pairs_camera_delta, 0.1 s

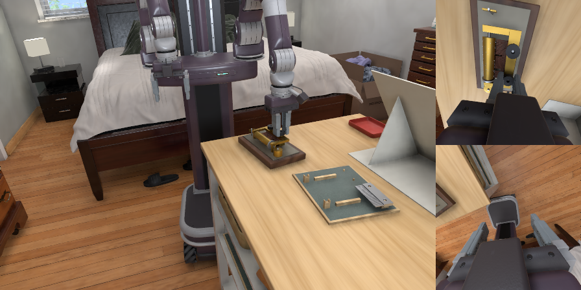R -156 -168 1067, 7 89 45, -100 8 0, 94. L 203 -46 997, 8 89 45, 93 -22 28, 22. Base. Camera 505, -7 -89 -45

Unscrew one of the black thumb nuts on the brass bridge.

R: position x=+0 y=+0 z=+0 | L: position x=+0 y=+0 z=+0 rotation rx=-1.2 ry=-15.6 rz=-7.9 grip=-10 | base forward=+0 left=+0 turn_left=+0.0
